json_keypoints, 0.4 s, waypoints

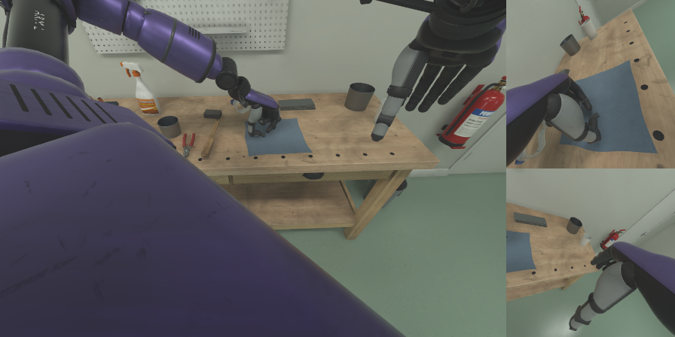R 697 103 312, 0 0 -100, 100 0 0, 168, tips 26 -18 216, 37 182 218, 7 183 219, -22 184 213, -49 181 180. L 727 567 12, -1 0 -100, -96 28 1, 11, tips 29 -55 196, 30 -109 198, 11 -76 130, -17 -70 116, -37 -68 105. Camera 117 55 589, 50 48 -72, 68 -73 -1
{"right": {"points": [696.6, 103.5, 432.2, 602.6, 103.6, 312.2, 790.6, 103.4, 312.2], "thumb": [26.2, -18.5, 216.2], "index": [36.9, 182.3, 218.3], "middle": [6.9, 183.1, 219.3], "ring": [-21.9, 183.8, 212.8], "little": [-49.1, 180.7, 180.0]}, "left": {"points": [727.5, 566.8, 132.2, 711.7, 571.1, 12.3, 741.7, 562.3, 12.2], "thumb": [29.2, -55.0, 196.0], "index": [30.2, -109.2, 198.1], "middle": [11.2, -75.8, 129.8], "ring": [-17.2, -70.1, 115.6], "little": [-37.4, -68.2, 104.7]}}

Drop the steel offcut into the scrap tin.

{"right": {"points": [696.5, 103.8, 432.3, 602.5, 103.7, 312.3, 790.5, 103.6, 312.3]}, "left": {"points": [726.1, 566.1, 123.1, 711.2, 569.6, 3.0, 741.5, 560.7, 3.2], "thumb": [29.2, -54.9, 196.0], "index": [29.2, -110.1, 198.3], "middle": [11.1, -75.8, 129.9], "ring": [-17.2, -70.1, 115.5], "little": [-37.0, -68.2, 104.9]}}
